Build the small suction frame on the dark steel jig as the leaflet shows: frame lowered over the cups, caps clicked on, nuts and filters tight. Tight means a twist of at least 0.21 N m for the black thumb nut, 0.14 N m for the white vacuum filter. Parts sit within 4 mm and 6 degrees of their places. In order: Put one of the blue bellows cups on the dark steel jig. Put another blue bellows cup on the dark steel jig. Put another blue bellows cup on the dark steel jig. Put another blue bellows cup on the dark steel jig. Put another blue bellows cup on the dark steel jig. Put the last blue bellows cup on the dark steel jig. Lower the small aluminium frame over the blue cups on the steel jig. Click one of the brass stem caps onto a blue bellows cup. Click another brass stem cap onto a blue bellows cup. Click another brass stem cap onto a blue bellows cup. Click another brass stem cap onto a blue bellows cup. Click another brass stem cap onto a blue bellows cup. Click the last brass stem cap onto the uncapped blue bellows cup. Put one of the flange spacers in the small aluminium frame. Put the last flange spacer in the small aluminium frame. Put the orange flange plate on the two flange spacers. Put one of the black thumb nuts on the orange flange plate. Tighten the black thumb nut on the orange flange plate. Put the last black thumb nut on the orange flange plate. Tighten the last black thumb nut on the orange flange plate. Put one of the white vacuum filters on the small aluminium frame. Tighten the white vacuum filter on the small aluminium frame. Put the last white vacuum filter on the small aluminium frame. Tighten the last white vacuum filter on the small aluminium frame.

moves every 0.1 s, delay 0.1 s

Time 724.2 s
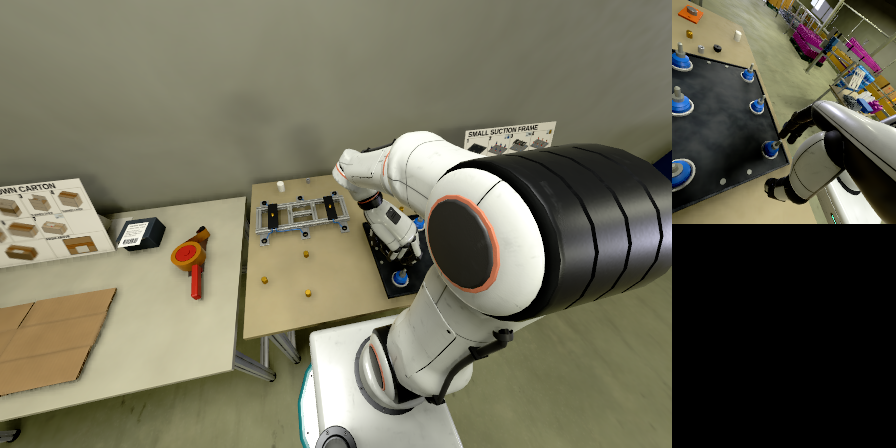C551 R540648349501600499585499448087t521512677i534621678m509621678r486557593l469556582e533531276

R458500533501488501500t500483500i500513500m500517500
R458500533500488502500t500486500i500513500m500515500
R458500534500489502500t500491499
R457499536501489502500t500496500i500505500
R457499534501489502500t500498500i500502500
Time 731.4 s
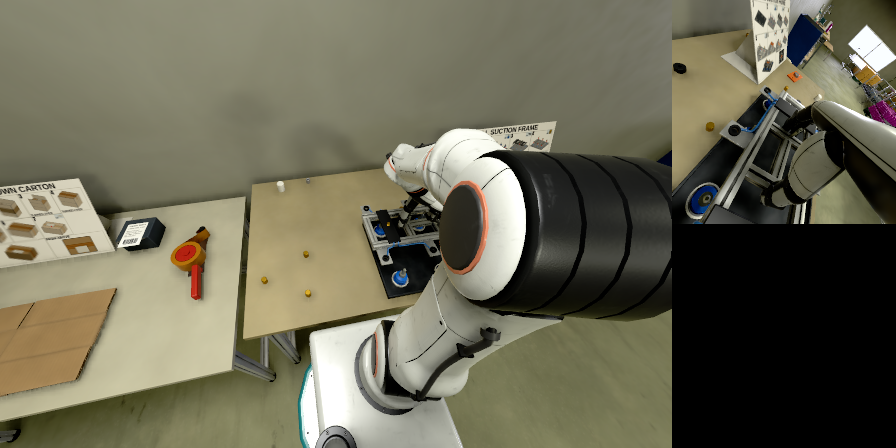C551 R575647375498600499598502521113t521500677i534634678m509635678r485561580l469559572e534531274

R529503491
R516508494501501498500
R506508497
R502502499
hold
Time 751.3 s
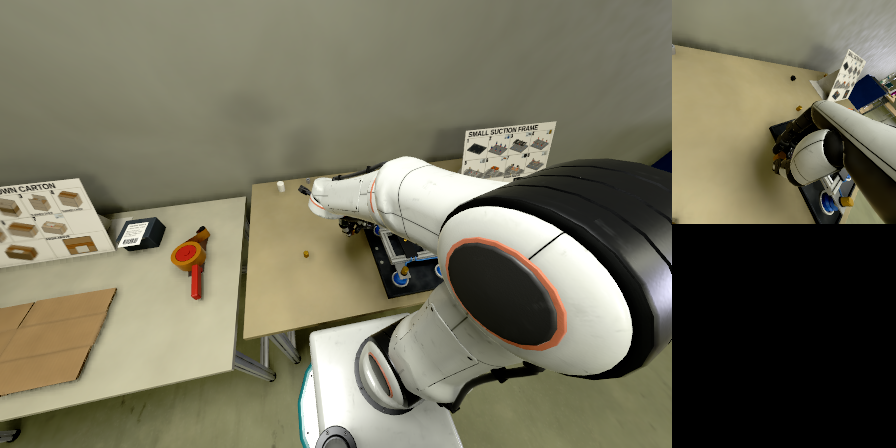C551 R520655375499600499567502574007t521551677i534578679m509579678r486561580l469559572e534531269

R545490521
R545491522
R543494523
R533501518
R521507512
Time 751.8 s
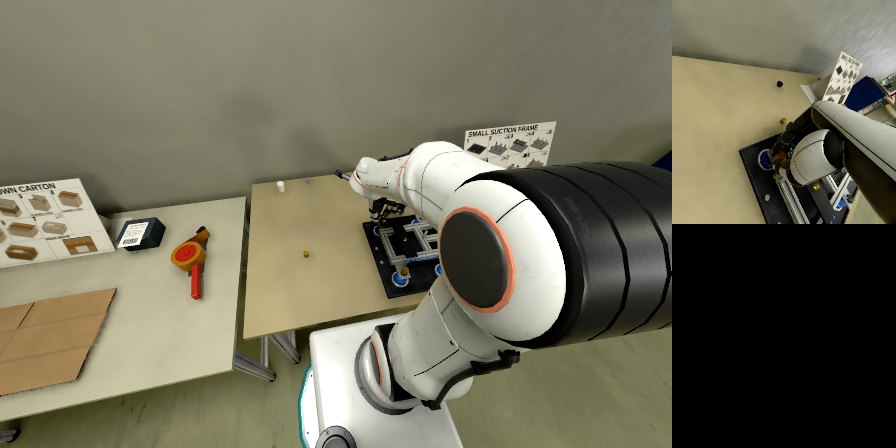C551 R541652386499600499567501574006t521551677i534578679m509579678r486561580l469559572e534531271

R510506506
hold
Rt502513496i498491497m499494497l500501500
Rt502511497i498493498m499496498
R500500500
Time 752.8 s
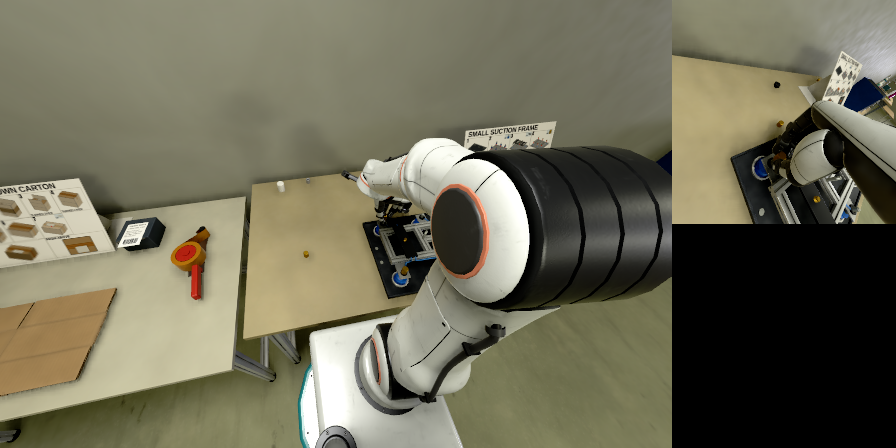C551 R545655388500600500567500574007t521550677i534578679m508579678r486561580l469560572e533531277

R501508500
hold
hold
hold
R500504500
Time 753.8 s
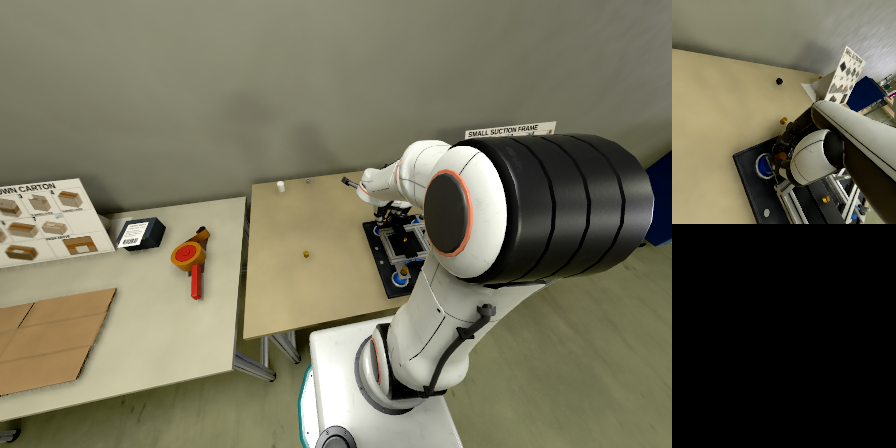C551 R545660388500600500567499574006t521550677i534577678m508579677r486561580l469560572e533531281

Rt502515495
Rt503516495i498491497
Rt502512497i499494498m500496499
R500501499t501504499i499498499m500499499
R500499499t500499500i500501500m500501500
Rt500498500i500501500m500501500
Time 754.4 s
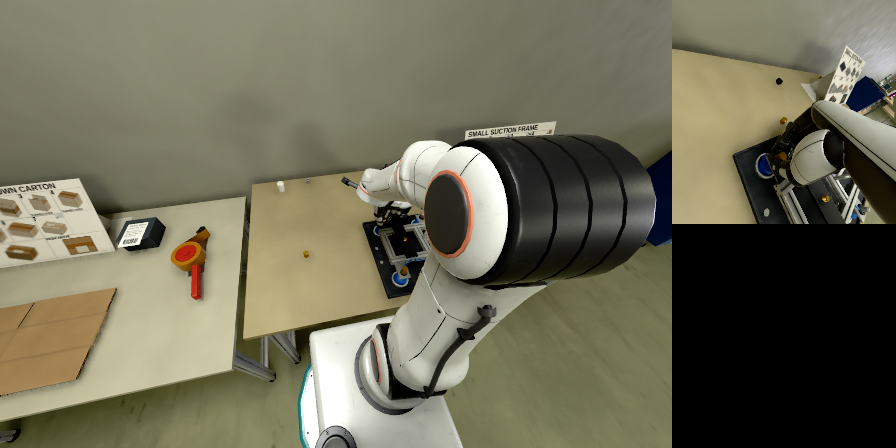C551 R545660388500600500567500574008t521550677i534578678m508580677r486561580l469560572e533531280

R500497500t500498500i500501500m500502500
R498487500t500498500i499502500m500502500
R493477499t500498500
R476478492t500494500i499511499m500507499r500499502l500499502
R458488485t501491500i500513500m500511500r500497508l501496505
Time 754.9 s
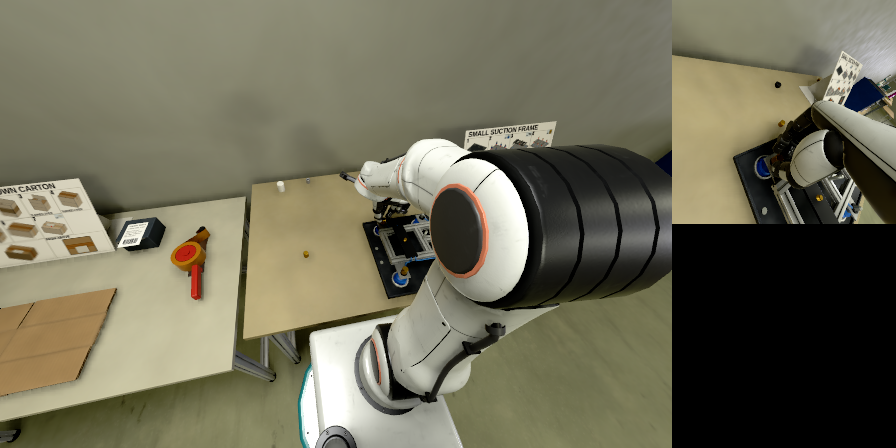C551 R540653387500600501567499574016t520546677i533583678m508584677r486561580l468560572e533531274

R450497481499500500500t501494500i500511500m501509501r500498506l501496506
R449502480r500496506l501498508
R449505480r500497505
R450506480r500498505l501500505
R449505480
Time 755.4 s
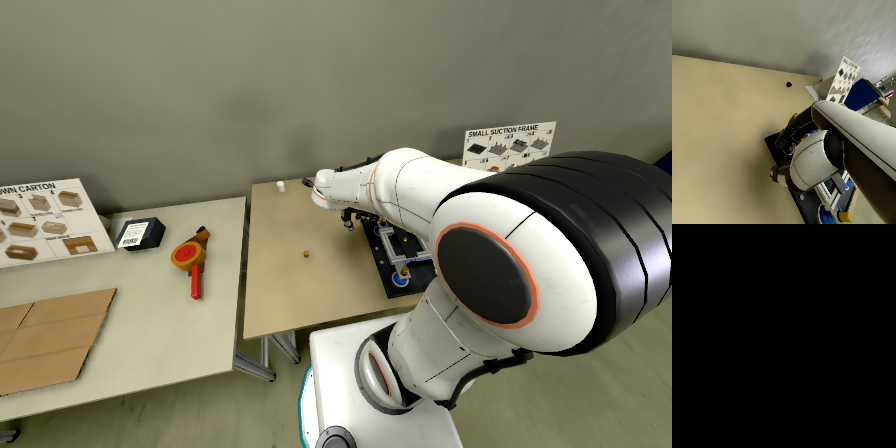C551 R515653377502600501568498573033t521540677i533593678m509593678r486556590l469556582e533531272

R447503478r500501502l501500502
R448502478r500501502
R449504478l500500501
R451511481
R454519484
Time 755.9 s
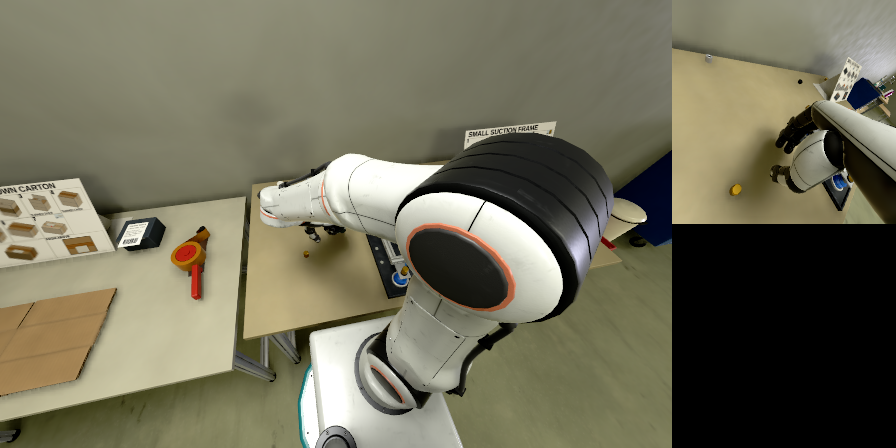C551 R487655366502600501568498573033t521540677i533594678m509593678r486557593l470556585e528531277

R465523488
R477522492
R490513496
hold
hold
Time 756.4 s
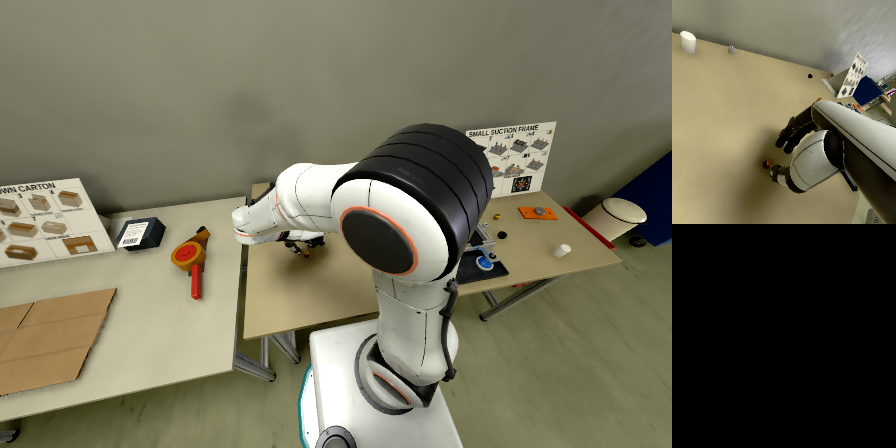C551 R473664361501600500568499574033t521540677i533594678m509593678r486557593l470556585e516534284

hold
R499508500
R498516499
R499522498
R501524497t500503500i500496500m500496500
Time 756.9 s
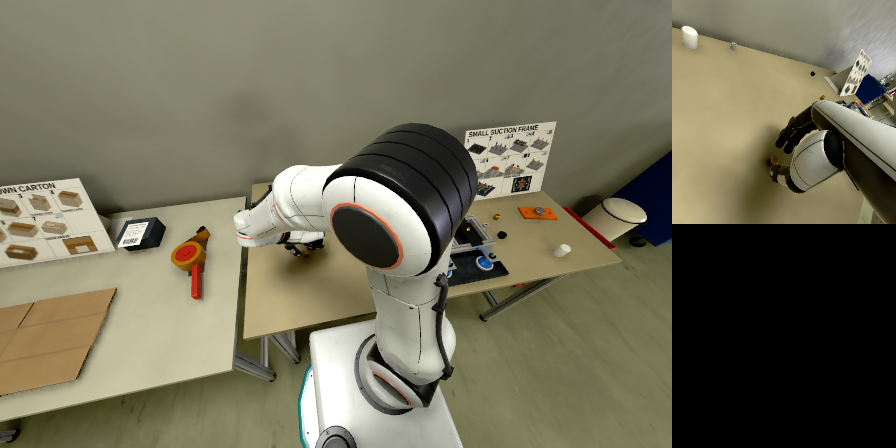C551 R473669361500600500568500574033t521540677i533594678m509593678r486557593l470556585e514534286

R502519498t500506500i500494500m500494500
R502511499i500494500m500494500
R502504500t500505500i500494500m500494500
Rt500505500i500494500m500494500
R501499500t500505500i500494500m500494500
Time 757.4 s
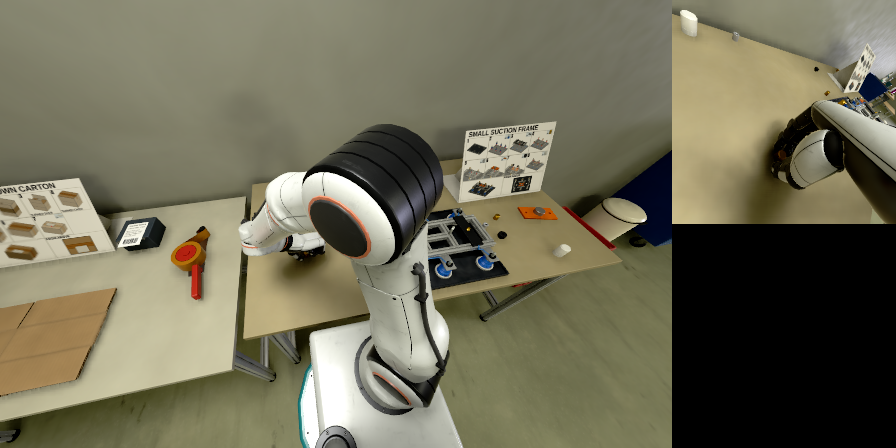C551 R473676360500600500568500574016t521547677i533585679m509584679r486557593l470556585e510536289

Rt500505500i500493500m500494500
Rt500505500i500493500m500494500
Rt500504499i500497499m500498499
Rt501510497i499496498m499496497r500501497l501500497
Rt501515495i498495497m499494496r500500496
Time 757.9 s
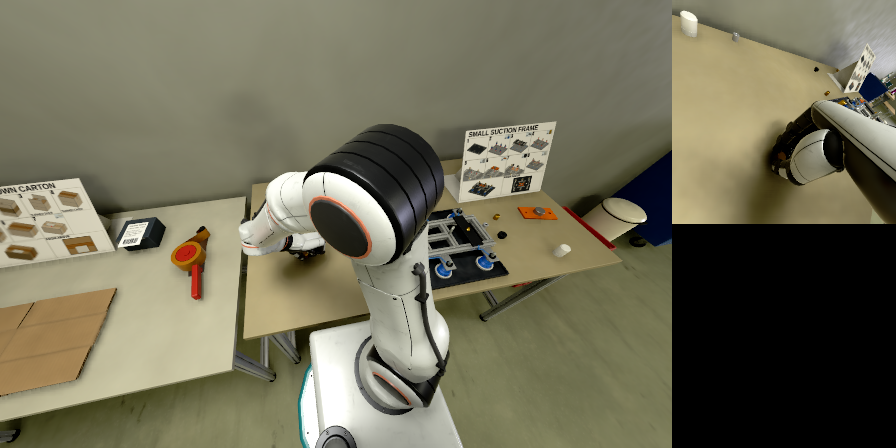C551 R473676360500600500568500574009t521549677i534580679m509580679r486557593l470556585e510536289

R501498500t501515495i498493497m499493496r500500496l501501496
R502488500t501516495i498491497m500491497r500500496l501501496
R504476501r500500496
R509464503r500501496l500501497
R516456506t501515495r499501496l500501497
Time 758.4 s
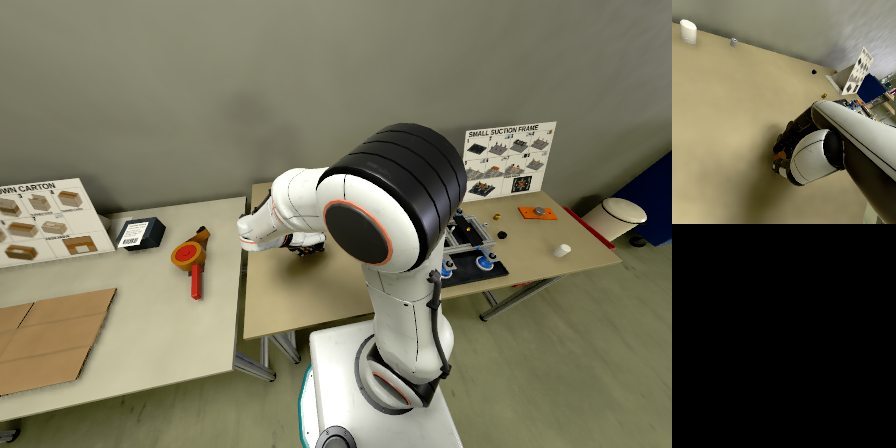C551 R474667361500600500567500574007t522552677i534580678m509579679r486557586l470557578e516534285

R527458508
R537465510m499492496r499501496l500501497
R543474511
R544480512r500501497l500501497
R545487513
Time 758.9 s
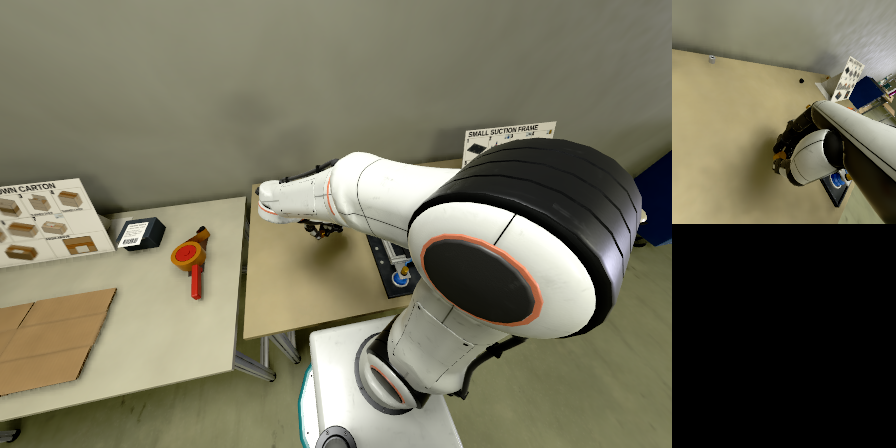C551 R491651366499600499567501574007t522552676i534580678m509579678r486558581l469559574e530531275

R547492515r500502498
R550496517
R552497518
R552499516
R552501515
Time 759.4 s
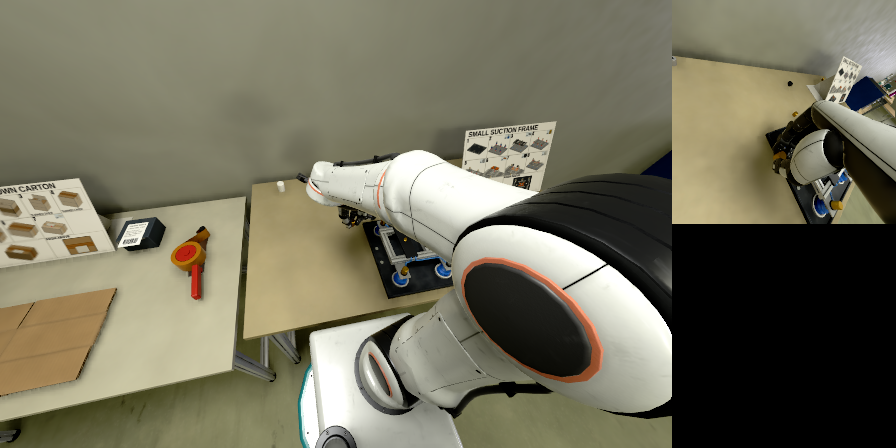C551 R520647376499600499567502574007t522552676i534580678m509579678r486560579l469559573e536531266

R553502516
R551502516
R549501515
R548500515
R550499515
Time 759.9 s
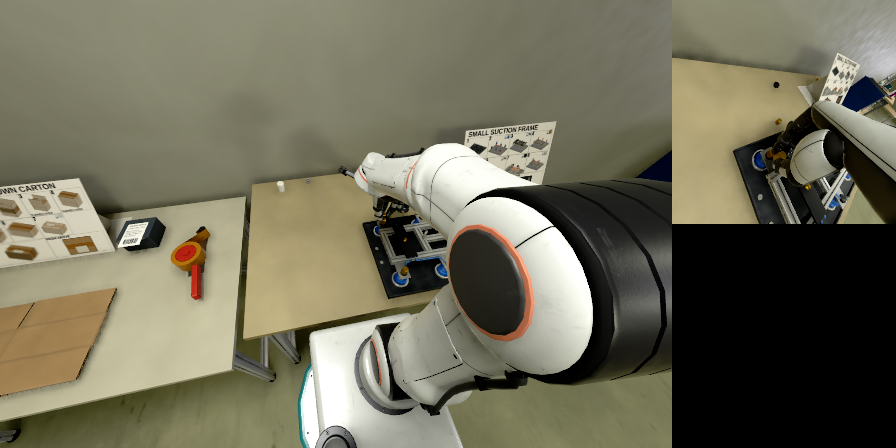C551 R547648385499600499567502574007t522552676i534580679m509579678r486560579l469559573e534531269

R551499515
R551500514
R550502513
R550506513
R548509512
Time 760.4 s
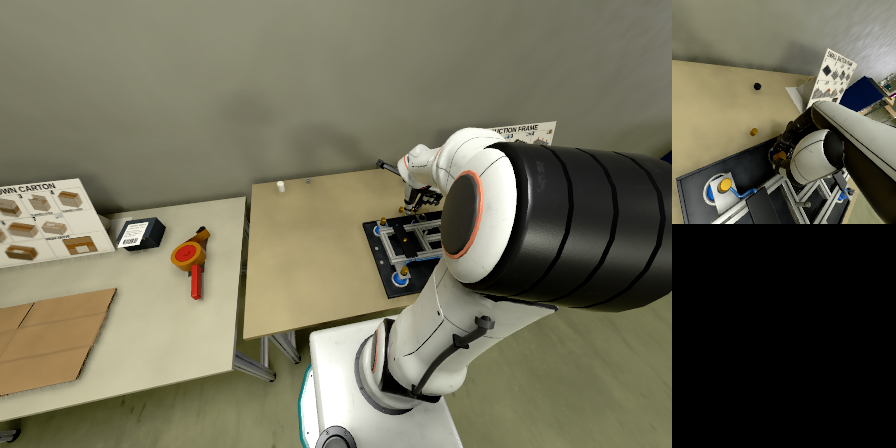C551 R574649393499600499567502574007t522552676i534580679m509579678r486560579l469559573e536531279

R534514509
R519516506
R508511503
hold
hold
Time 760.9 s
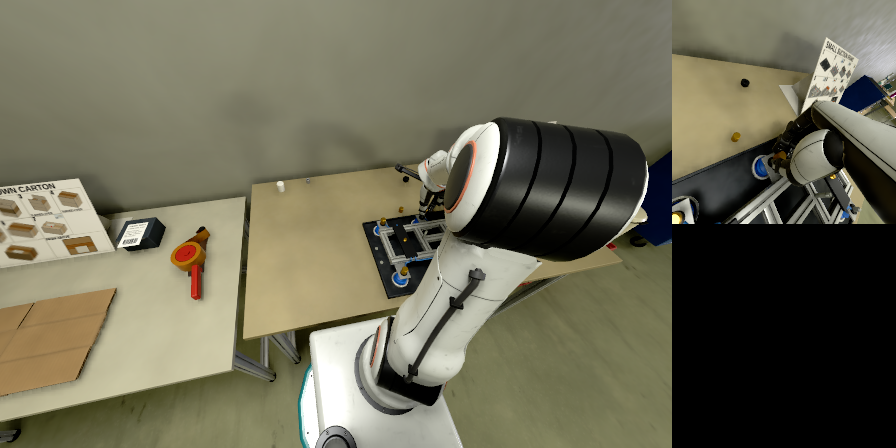C551 R584655396500600499567501574007t522552676i534580679m509579678r486560579l469559573e539532287

hold
hold
hold
hold
R499500499
hold
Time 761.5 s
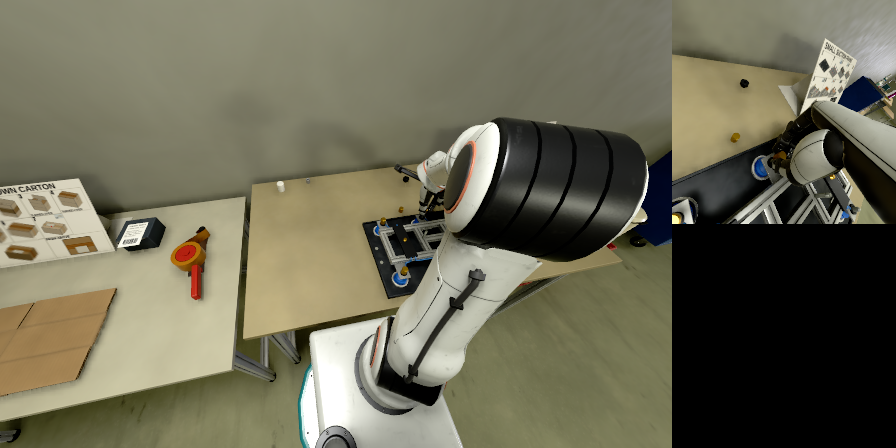C551 R584655396500600500567500574007t522552676i534580679m509579678r486560579l469559573e539532287

hold
hold
R500499499
hold
R500503498
R500507499
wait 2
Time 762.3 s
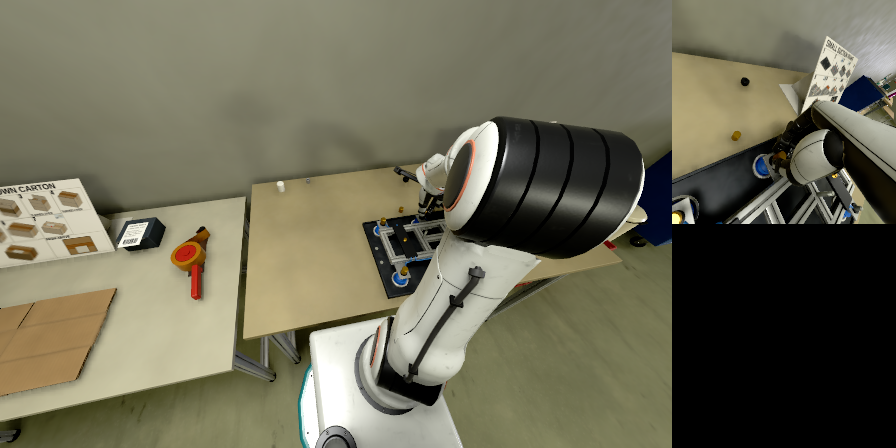C551 R584657396500600500568500574007t522552676i534580679m509579678r486560579l469559573e540533288

R500499499
hold
R500500499
R500503499
R500507499
R501509499t500514495i498490496r499501500
R501508499
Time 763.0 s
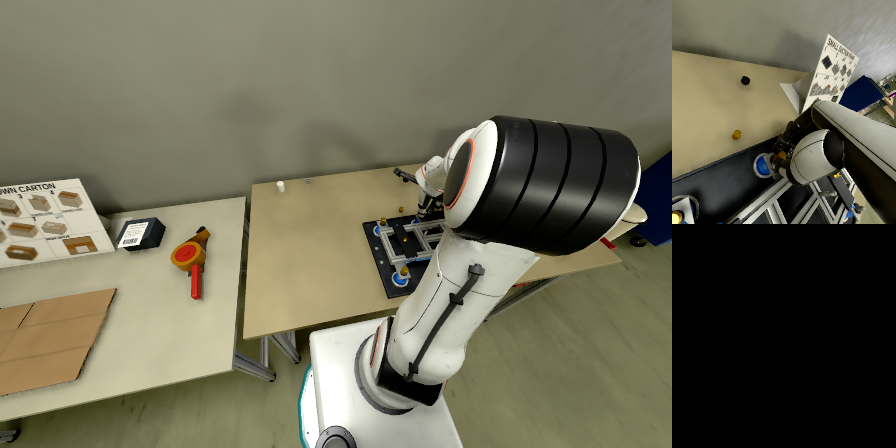C551 R584659396500600500567500574007t522552676i534580679m509579678r486560579l469559573e540533290

R500504499
R500502498
hold
hold
R500499498t500508498i499496499m500497499
R499497498t500499500i500499500m500499500
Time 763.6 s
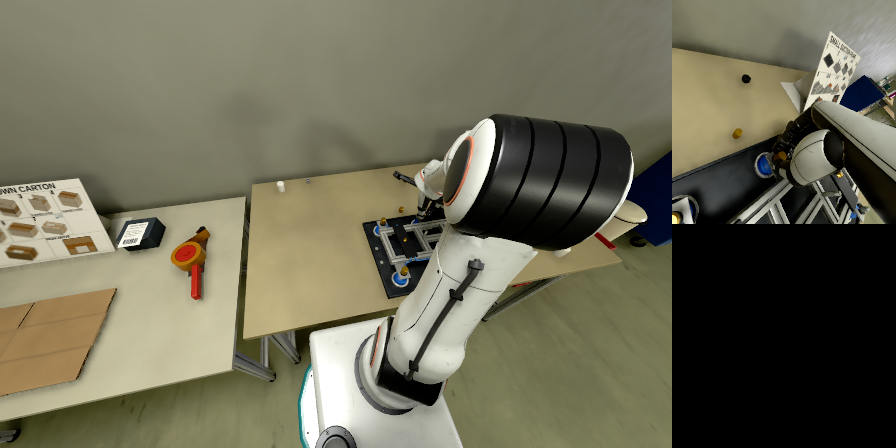C551 R584660396500600500567500574007t521551676i534579678m509578678r485561580l469559573e540533290

Ri500501500m500501500
R500496499t500498500i500501500m500501500
R500486500t500498500i499501499m500502499
R498478504t500501500i499498499m500499499
R490488517t500496500i499505499m500505499r500499501l500499501
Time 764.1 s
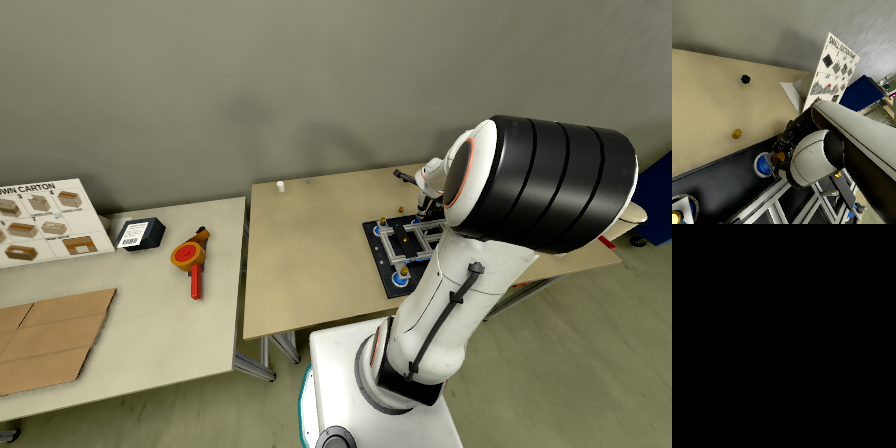C551 R584656396500600500568500574012t521548677i534581678m509581678r485561580l469559573e539532287

R482506531t500490500i500512500m500512500r500499502l501497504
R478517538t500492500r500497509l501497508
R477518536r500498506l501500506
R480515529r500499504l501500504
R485510521r500500503l501500502
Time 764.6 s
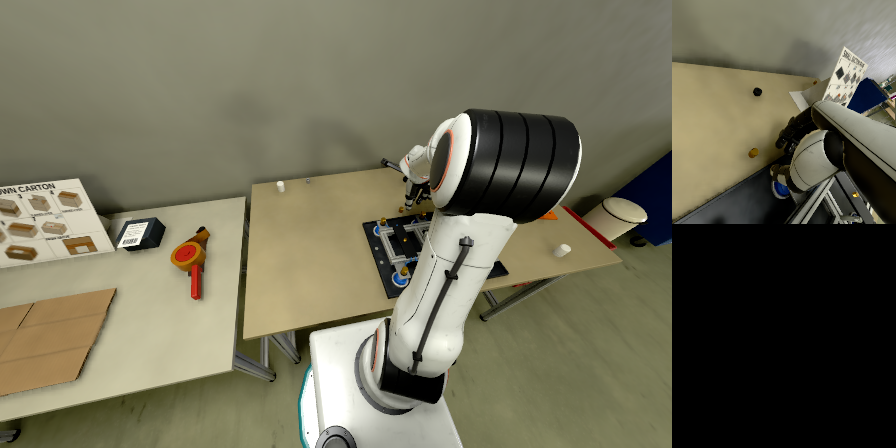C551 R574661412500600499568501574031t521540677i533593678m509593678r485558587l469557580e540537303

R492504511l500500502
Rr500500503l500500502
R500499499r500500503l500500502
Rr500500503
R500501499r500500503l501499502
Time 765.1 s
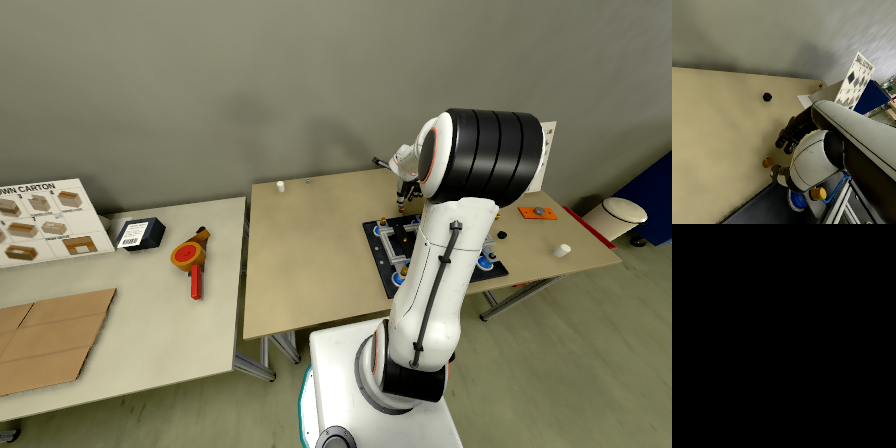C551 R571663417500600500568500574032t521540677i533593678m509593678r486557592l469556583e539539306

R499507500
R498515500
R498523499
R499526498t500503500i500498500m500497500
R500520498t500505500i500496500m500495500
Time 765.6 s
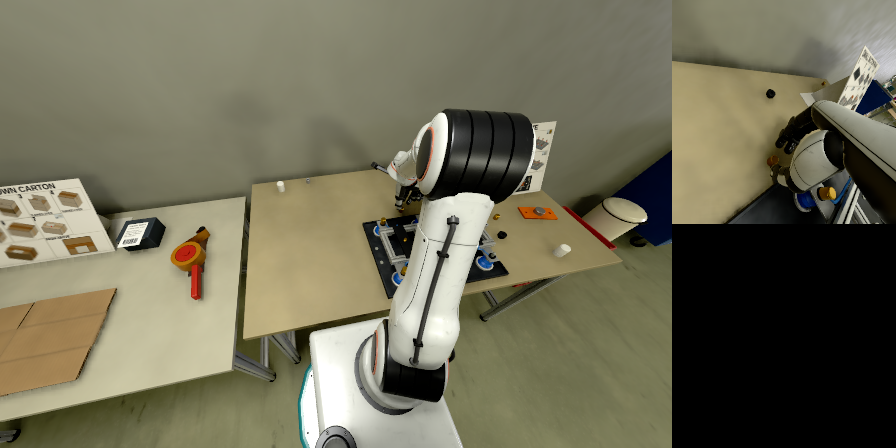C551 R570671417500600499567500574032t521540677i533593678m509593678r486557594l470555585e540541311

R500511499i500496500
R500504499t500504500i500496500m500495500
Rt500504500i500496500m500495500
R500499500t500504500i500496500m500495500
Rt500504500i500496500m500495500
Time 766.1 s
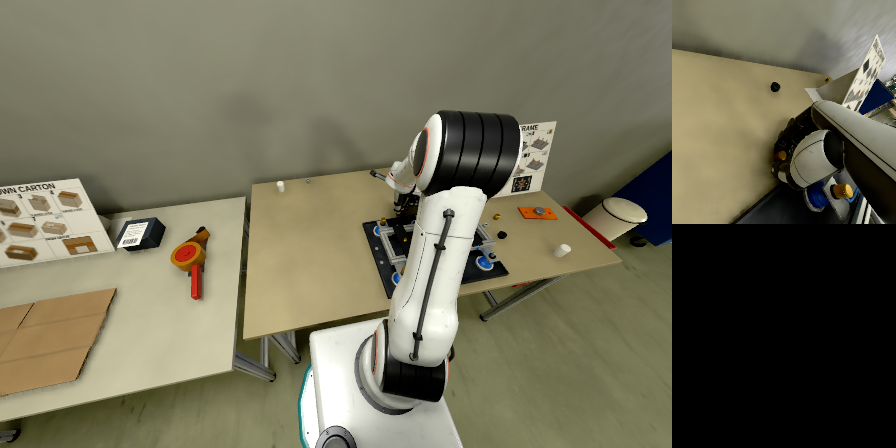C551 R570676417500600500567500574017t521547677i533587678m509585678r486557594l470555585e540542313

R500499499t500504500i500496500m500495500
Rt500499500i500495500m501500500
Rt500499500i500495500m500501499
Rt500501499i500499500m500498499
R500498499t501508498i500500499m500496499r500500499l500500499
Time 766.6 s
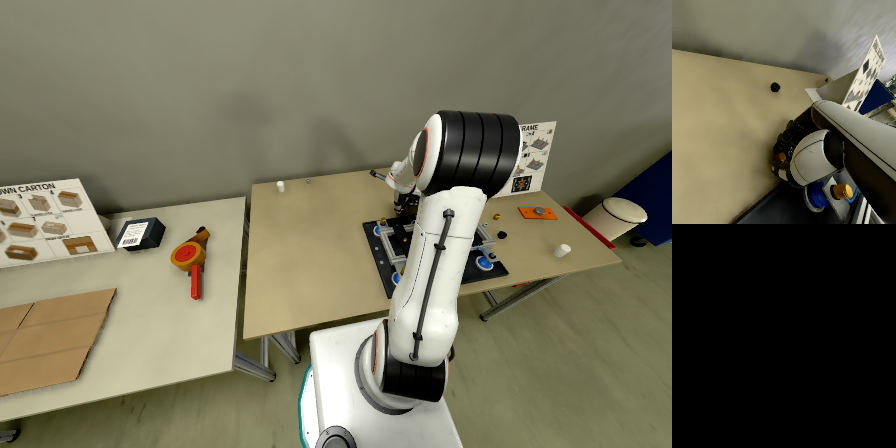C551 R570676417500600500567500574013t521547677i534581678m509583678r486557594l470555585e540542313

R502491499t501510498i499499499m500495499r500500496l501500496
R507483498l501501496
R520478493t500508498i499496499m499495498r500500496l501501496
R533477489t500509497i499495498m499494497r500500496l501501496
R542478488t500510497i499494498r500501496
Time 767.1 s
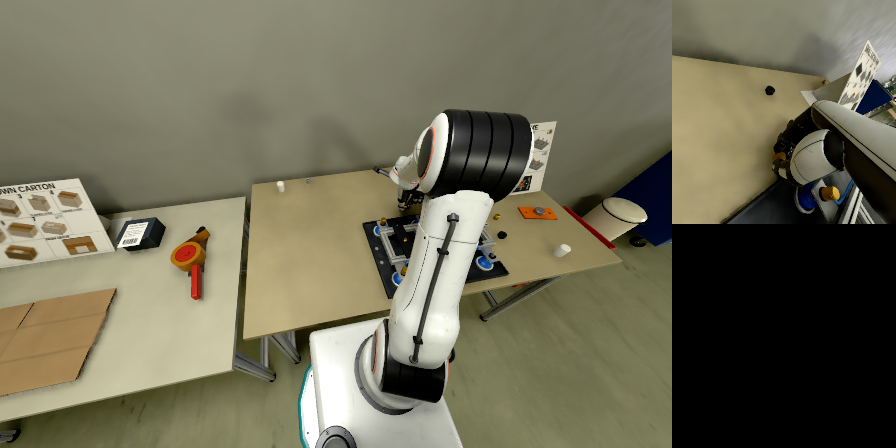C551 R576669415500600500568500574010t522551677i533582678m509581678r486557589l470556580e542540308

R545479488t500511497m500493497r500501496l501501497
R545482487t500512496i499494498r500501496l500501497
R545484486t500514496m500493497r500501496l500501497
R545484486r500501496l500501497
R544483487t499513496i499493498l500501497
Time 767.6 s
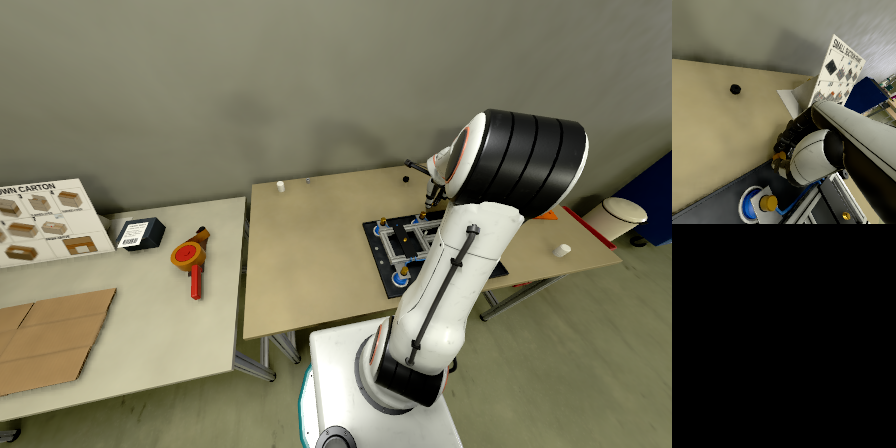C551 R600659409500600500567500574008t523552676i533581678m509580678r486558583l470558575e549538302

R543483488r499502498
R542486489
R533494491
R522501493m500492497r500502499l500501500
R509502497
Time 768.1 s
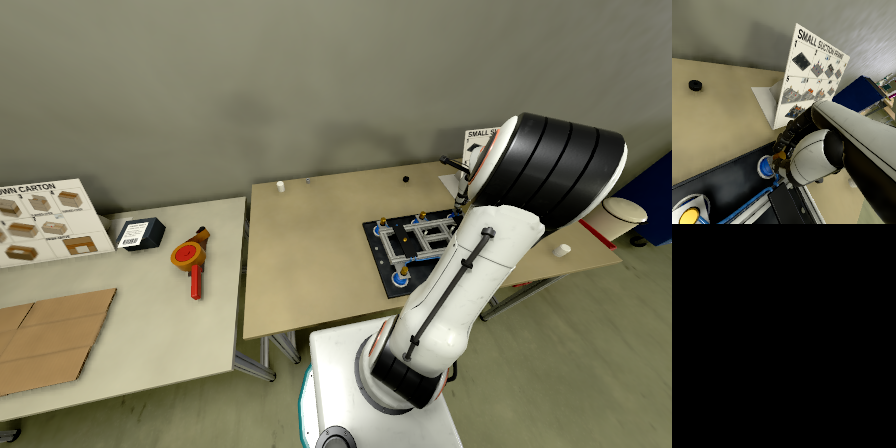C551 R621654404499600500567501574008t522552676i534581678m509580678r485560580l469559572e554539301

R502501498
hold
R499499499
hold
hold
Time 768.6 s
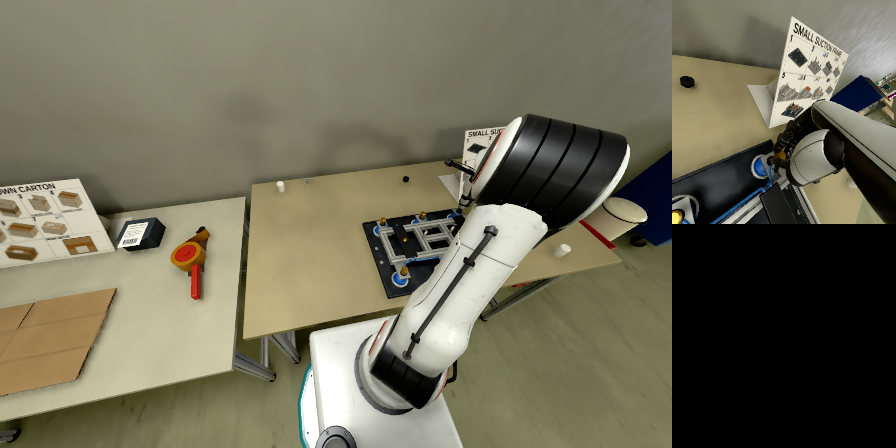C551 R623654403500600500567500574008t523551676i534581678m509580678r486562580l469560572e554539301

hold
R499499499
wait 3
R500501500
R500505500
R499509499
Rt498513496i499494498m499492496
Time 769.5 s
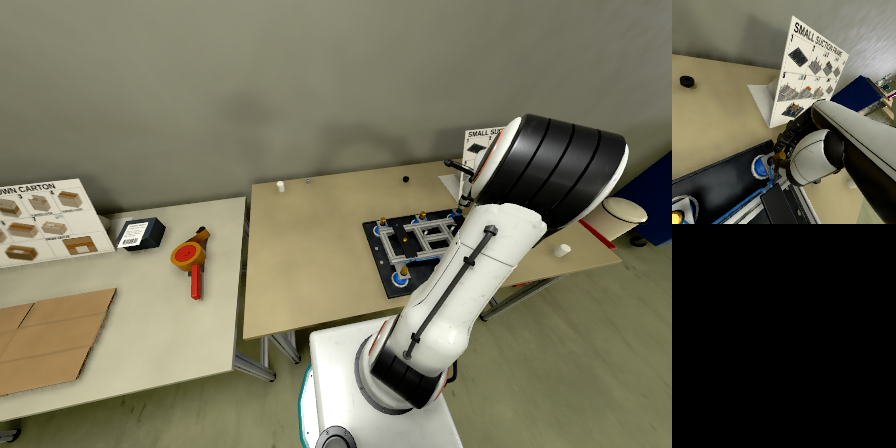C551 R623656404500600500568500574008t523551676i534581678m509580678r486562580l469560572e555539302

R499501499
hold
hold
R500502500
R500506500t497508498i499497499m500494498
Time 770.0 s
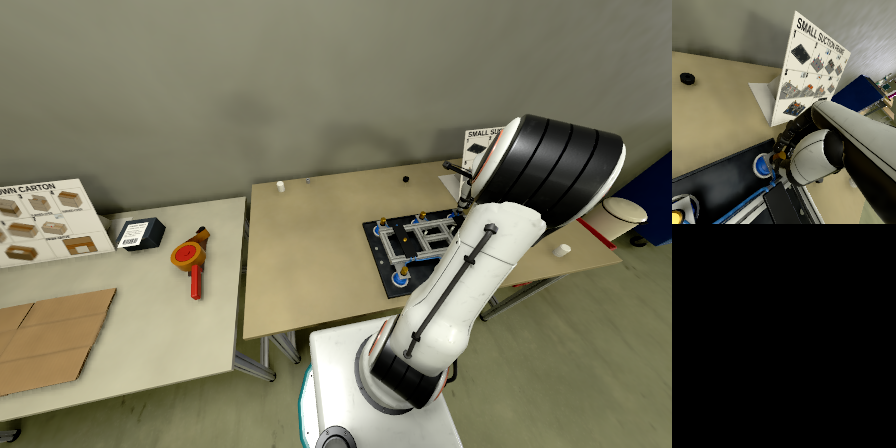C551 R623657404500600500567500574008t522552676i534581678m509580678r486562580l469560572e555540302

R500508500
R500507499m500494497
R500504499
Rt499512496i499497499
Rt500513496
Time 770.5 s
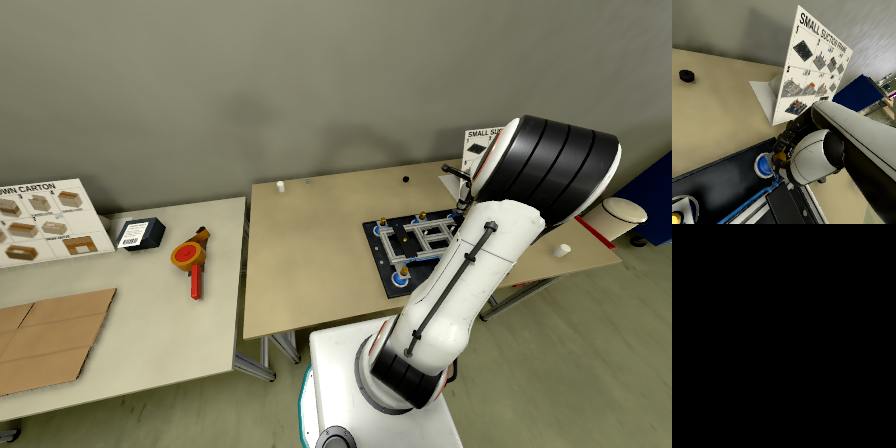C551 R623660404500600500567500574008t521550677i534580677m509579677r486562580l469560572e556540303

Rt500515495i499496498m500494497
Rt500511497i499497499m500495498
R500500499t500503499i500499500m500498500
R500497499t500499500i500501500m500501500
Rt500498500i500501500m500501500
R500496499t500498500i500502500m500502500
R500487499t500498500i500502500m500502500
